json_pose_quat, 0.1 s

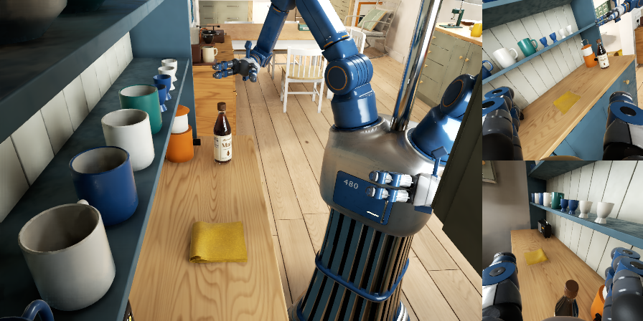R 201 -506 1232, 97 25 -7, 25 -97 4, 115, tips 0 -72 116, 15 70 117, -15 70 117. L 420 113 1182, 19 -98 -7, -92 -15 -37, 115, tips 0 72 116, 15 -71 117, -15 -71 117. Camera 1069 286 1588, -64 -57 -51, -66 75 1
{"right": {"position": [0.201, -0.506, 1.232], "rotation": [0.074, -0.724, -0.107, -0.678], "gripper": 0.115, "thumb": [0.000, -0.072, 0.116], "index": [0.015, 0.070, 0.117], "middle": [-0.015, 0.070, 0.117]}, "left": {"position": [0.420, 0.113, 1.182], "rotation": [0.325, 0.466, -0.563, 0.599], "gripper": 0.115, "thumb": [0.000, 0.072, 0.116], "index": [0.015, -0.071, 0.117], "middle": [-0.015, -0.071, 0.117]}}

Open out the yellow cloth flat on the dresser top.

{}
